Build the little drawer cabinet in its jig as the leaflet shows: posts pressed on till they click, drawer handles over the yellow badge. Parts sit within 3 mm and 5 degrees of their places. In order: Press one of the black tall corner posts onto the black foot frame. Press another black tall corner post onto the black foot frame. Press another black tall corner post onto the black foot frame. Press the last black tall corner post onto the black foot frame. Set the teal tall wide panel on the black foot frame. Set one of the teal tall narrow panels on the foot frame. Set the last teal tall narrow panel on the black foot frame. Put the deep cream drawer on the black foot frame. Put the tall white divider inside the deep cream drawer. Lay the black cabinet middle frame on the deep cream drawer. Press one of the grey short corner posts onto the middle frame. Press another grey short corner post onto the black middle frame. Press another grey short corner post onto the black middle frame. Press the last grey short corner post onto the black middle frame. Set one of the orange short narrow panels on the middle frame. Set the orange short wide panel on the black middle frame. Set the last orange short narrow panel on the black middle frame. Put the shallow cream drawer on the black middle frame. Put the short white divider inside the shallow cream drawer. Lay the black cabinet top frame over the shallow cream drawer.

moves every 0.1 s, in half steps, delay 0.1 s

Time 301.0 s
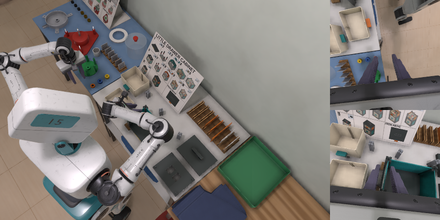C564 R477819409540580545575500434032e511742341 L397794433500600500424500435044e327751423

R480482566496440502500e526492475
R477490569496436502500e526502477
R477496569496434504500
R478498564494434503500
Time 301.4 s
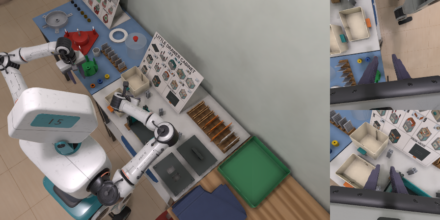C564 R472816424514582555597499476032e515742337 L397795433500600500424500435044e327751423

R480500560494438503500
R479502556496442502500
R479502552498446500500
R483504548498448498500
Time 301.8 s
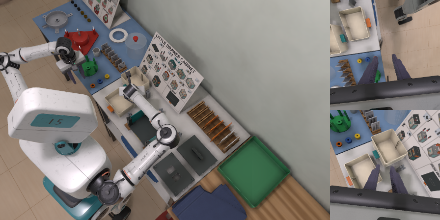C564 R468816436489584553598500520032e515748339 L398794433500600500424500435044e327751423

R484508546496448498500
R484514542496452498500
R486518540498456498500
R489524533500462498500
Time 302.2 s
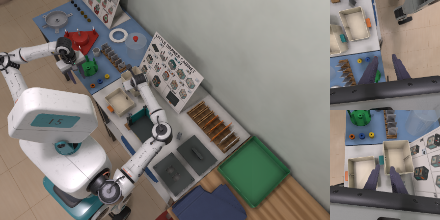C564 R465819445474586544587501550032e510755344 L398794433500600500424500435044e327751423

R492532525500472498500
R497532512502484498500
R500526504
R502516500
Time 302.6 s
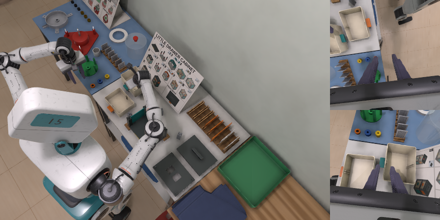C564 R463825449467586538576500565032e502763350 L397795433500600500424500435044e327751423

R500506500
hold
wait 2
R500508500
R500516502498502500500
